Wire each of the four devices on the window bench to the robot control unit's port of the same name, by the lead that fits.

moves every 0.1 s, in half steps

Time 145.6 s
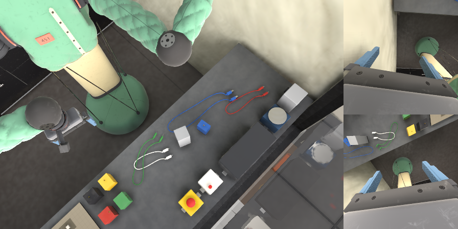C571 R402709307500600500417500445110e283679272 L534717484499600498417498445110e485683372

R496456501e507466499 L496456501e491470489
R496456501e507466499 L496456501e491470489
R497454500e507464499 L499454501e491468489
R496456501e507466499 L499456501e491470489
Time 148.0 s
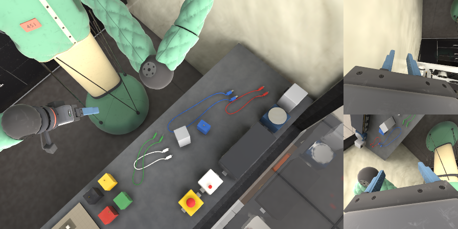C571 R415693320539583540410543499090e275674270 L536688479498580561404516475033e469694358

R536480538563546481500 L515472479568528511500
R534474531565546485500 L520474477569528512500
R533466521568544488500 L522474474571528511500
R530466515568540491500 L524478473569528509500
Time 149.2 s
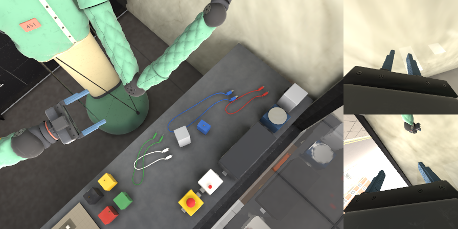C571 R431674317588499548456462581090e260700274 L549679455546454576411479542033e431781387

R517480460575522506500 L513512429568530511500
R515486456575522506500 L508522421569528512500
R515494453574520508500 L502534412569526512500
R514504449576520508500 L497548402572524515500
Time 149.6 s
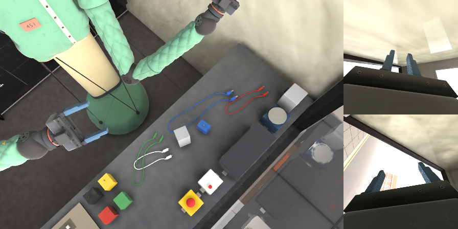C571 R434673307594483529469422555090e259704275 L550685437563431536423451540033e420800411

R514512449576520508500 L490562398572520518500
R512518448575520509500 L483572394572516518500
R511528446576518510500 L478584391572514515500
R509534445575520509500 L475588394571512513500
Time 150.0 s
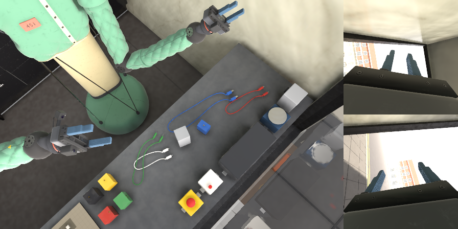C571 R436678295598480505480402507090e259708276 L546701415573432493434427516033e408811435

R506544448575520509500 L473588393569510512500
R504550448574522508500 L470584390569510509500
R499560449575522509500 L466580383571514505500
R497568455572524509500 L463570383569518503500
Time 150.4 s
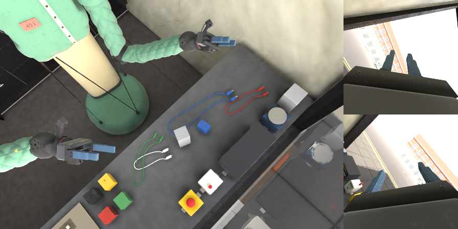C571 R436689284598490482483411458090e259715278 L539718391574448458438423484033e400815451

R492574456572526509500 L459562379567526503500
R488580461572528509500 L453556376567532503500
R483586466571530508500 L449550383567536503500
R477594472572532509500 L444548386565540505500
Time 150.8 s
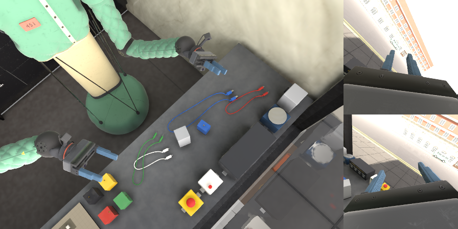C571 R433707275592511462475442423090e260724280 L529730366562478425434434464033e408816462

R473596479569534509500 L435548397564542506500e608486536
R466598483569538509500e507540513 L428554405565542508500
R462600491567540509500e509540514 L424558420565540508500
R455604495567542509500e512542517 L417564430568540508500
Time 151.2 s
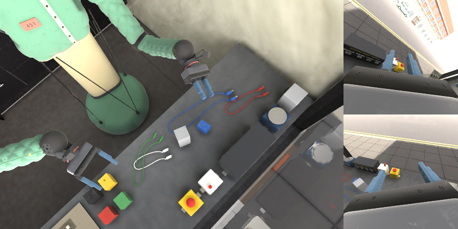C571 R425729271578538451455482413090e260732284 L514742346538520410425449457033e428813468

R448606505564546512500e510546518 L412570439569538506500
R441602509561550512500e509544517 L410572443567536503500
R434600516557552514500e507542518 L407572446566536501500
R427600521554554514500e507544521 L402574446566536498500
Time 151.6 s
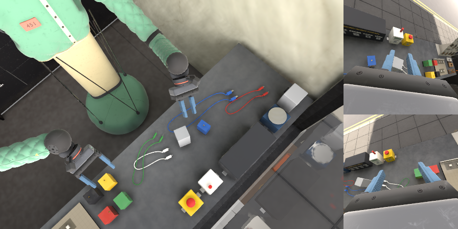C571 R413751273556566450426512433090e260742288 L495758334517561423415469457033e448806467

R421594529550558518500e507542521 L398570450565536494500
R416588535545560519500e510542521 L399566454564536492500
R409580542543564522500e510540521 L409556464556532491500
R406574545537564525500e510540521 L423544475547526490500
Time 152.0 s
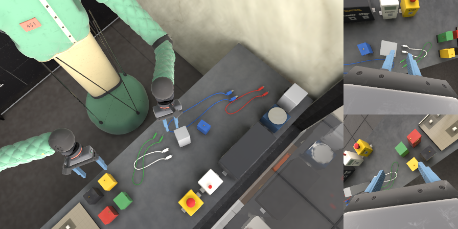C571 R395769280525587457404515476090e259750293 L476773324507587452405490469033e461799454

R416556543527558524500e512534520 L443528486534520491500
R427542538519550521500e510528515 L460518495525514494500
R445526530513538518500e507504501 L480508500514508497500
R458516523509528514500e503484489
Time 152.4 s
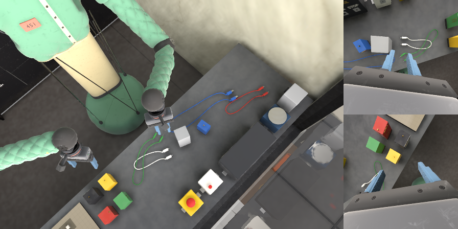C571 R381778287499594465401503510090e259755296 L468776323507593465403499477033e464796446

R478504512503514508500e504482487
Re507494493
hold
R503496503500500500500
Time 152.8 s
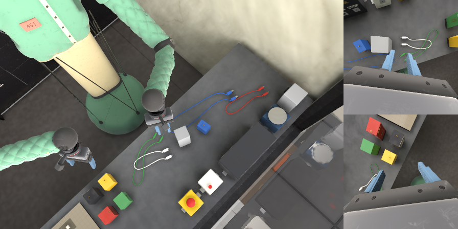C571 R379779288496594466401500514090e258752294 L468776322507593465403499477033e464795446

hold
hold
R500496506 L500496506
R501494507
L500496506
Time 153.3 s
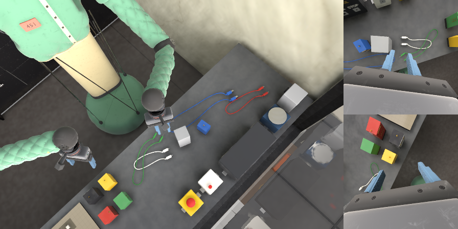C571 R379778288496594466401500514090e259752294 L468776323507593465403499477033e464795446

hold
hold
hold
B502501506
B507504518
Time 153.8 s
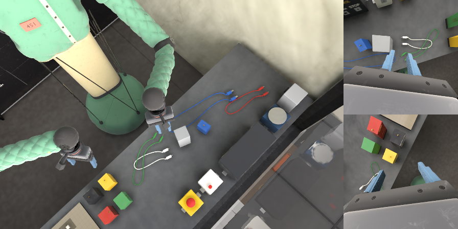C571 R381778288496594466401501513090e260752294 L470776324508593465403499476033e464796447

B513507532
B519510546
B523513558
B527515569
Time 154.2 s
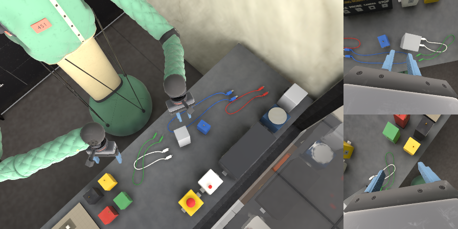C571 R413779292501594466400500498090e289753282 L496776341512594467408499462033e472795459

B529517574
B530518576
B529517575
B527516571
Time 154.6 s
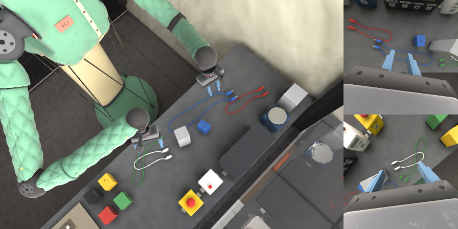C571 R458778307508594467403500477090e338753270 L529776372519593470418498443033e479796483

B526515565
B522512554
B516509541
B510506527
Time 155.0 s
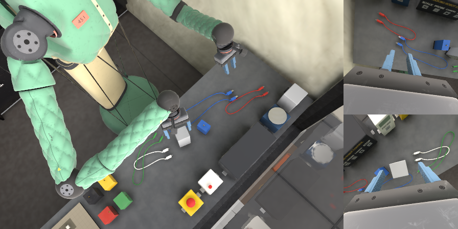C571 R486778323512594468407500464090e376752268 L547776397523593473427498432033e482796501

hold
hold
hold
hold
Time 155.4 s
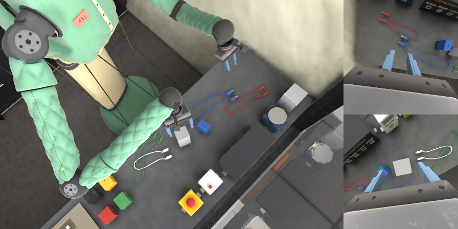C571 R487778324513594468407501463090e381752269 L547775399524593473427499431033e482796503

hold
hold
hold
hold
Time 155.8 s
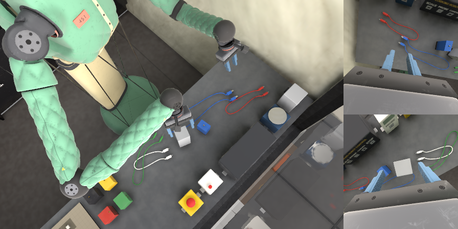C571 R488778324513594468407500463090e381753269 L548776398523594473427499431033e482795503

hold
R496520499e503480489
R496546496e496478484
R497564494e491494494
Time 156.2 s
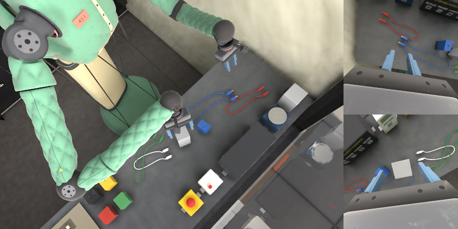C571 R487785323513594468407500463090e380750267 L547776398524593473427499431033e482796503

R499568499500498500500
R499570501
R497570503
R497560503
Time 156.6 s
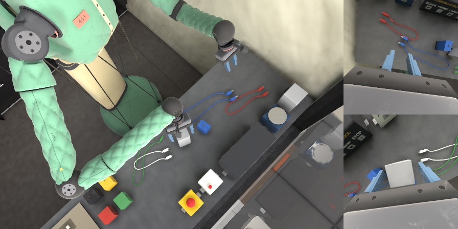C571 R487800322513594468408500462090e376753269 L547776398523593473427499431033e482796503

R497550503
R499528504
R500508503 L500498503
hold
hold
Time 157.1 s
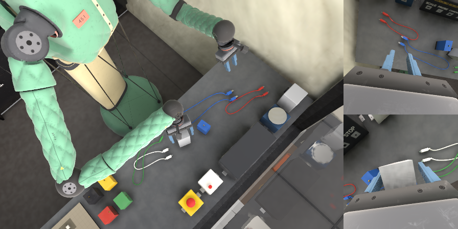C571 R487805322513594468408500462090e375756270 L548776398523593473427499431033e482796503

R499496501500500500460
R499496501500500500460
R497496503500500500460
R499498504500500500460
R500498503499500501460
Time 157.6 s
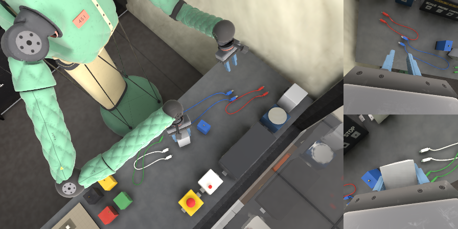C571 R487805322513594469408500462060e375756270 L548776398523593473427499431033e482795503

R499498501499500501490
R499498501500500500490
R497498503499500499490
hold
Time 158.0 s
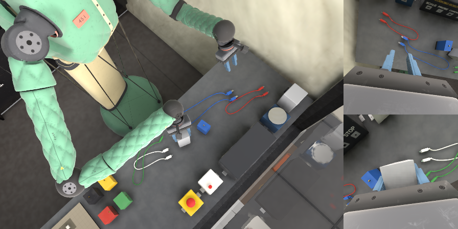C571 R487805322513594468408500462060e375756270 L548776398523593473427499431033e482795503

R499498501
R499494501
R499476501e513490496
R500452503e517482491
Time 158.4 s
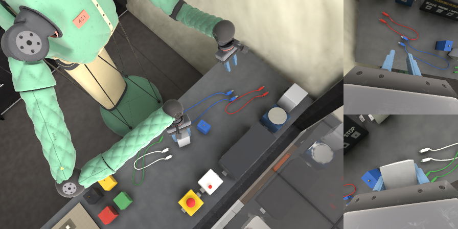C571 R487804322513594468408500462060e375755270 L548776398523593473427499431033e482796503

R500424503e521478490
R499408507e524476490
R500398506e527474490
R503396503e530472490
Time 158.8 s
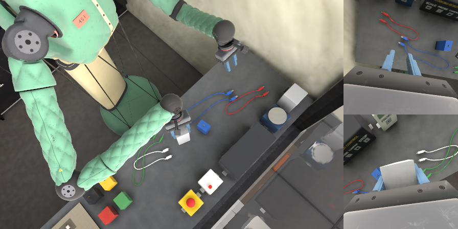C571 R487787323513594468408500462060e378750267 L548776398523593473427499431033e482795503

R514398494e537470491
R530408484e544464490
R555438467e552446484
R574472455e552452490
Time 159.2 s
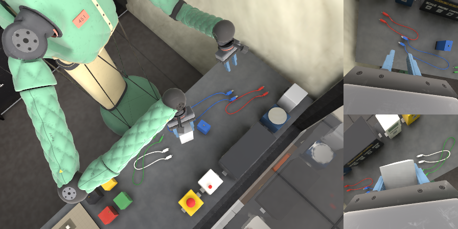C571 R493770319513594468408500462060e386742264 L548776398523593473427499431033e482795503

R587488448500502500500e552472501
R589494450e554488511
R587498451e554494514
R587498448e554494516
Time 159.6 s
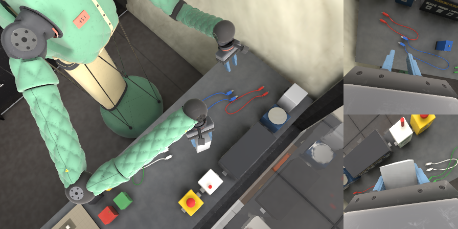C571 R512770307512594468407500463060e396737264 L548776398523594473427499431033e482796503

R587496448e557492519
R587496448e561490521
R586496450e562490522
R586498450e565490525
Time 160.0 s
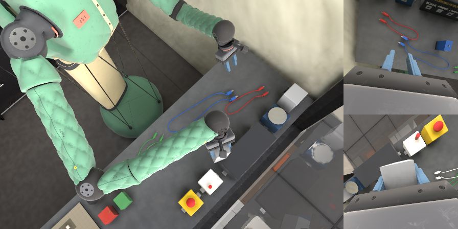C571 R530770296512594468407500463060e406734267 L548776398523593473427499431033e482796503

R579498457
R566506464
R544514478
R522522488
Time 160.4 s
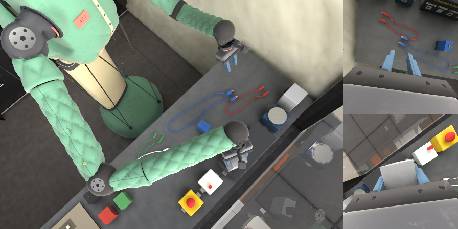C571 R544772287512594468407500463060e415733271 L548776398523593473427499431033e482796503

R507518496
R500504500
hold
hold
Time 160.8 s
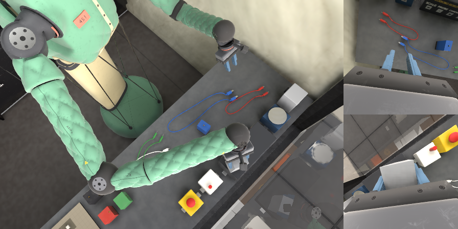C571 R545774287513594468407500463060e415734272 L548776398523593473427499431033e482796503

R500504503
R500510503
R497514503
R497510503
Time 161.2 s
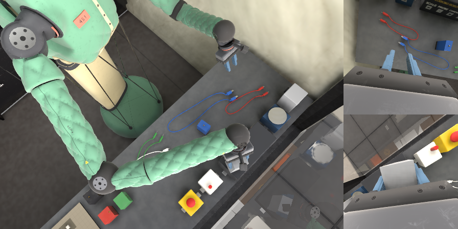C571 R545777287513594468407500463060e415735273 L548776398523593473427499431033e482796503

hold
hold
hold
R500500503500500500524
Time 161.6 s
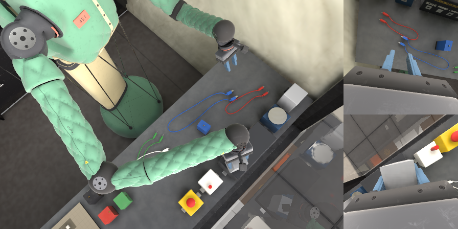C571 R545778287513594468407500463060e415736273 L548776398523593473427499431033e482796503

hold
hold
hold
hold
hold
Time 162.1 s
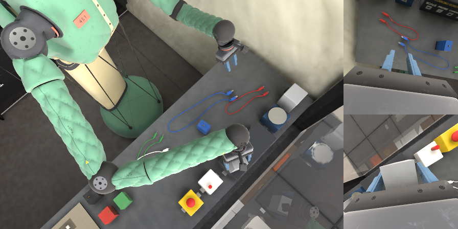C571 R545778287513594468407500463084e415736273 L548776398523593473427499431033e482796503

R494484506
R493462513e513486501
R488438524e516478498
R483424537500498500500e516478498
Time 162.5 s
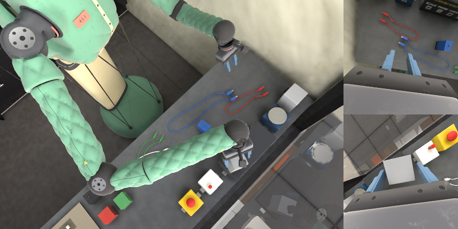C571 R544770290513594468407500463084e415733272 L548776398523593473427499431033e482795503

R472442554500492500500e507490499
R460482573500486500500
R450524583500480500500
R449544584500478500500
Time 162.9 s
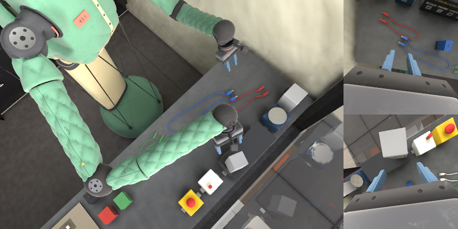C571 R535768305517594469412501452084e412734270 L548776399523593473427499431033e482796503

R451556576501478501500
R456564571501478501500e482532507
R458570568500478500500e483532509
R458576568500478500500e483536512
